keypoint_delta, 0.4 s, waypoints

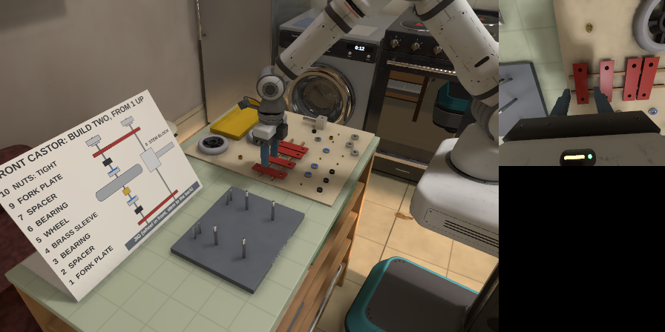R 54 587 843, 1 100 0, 50 0 86, 44. Camera 1453, 0 59 81, 100 1 0

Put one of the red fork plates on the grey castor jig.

R501537498498499501499499501
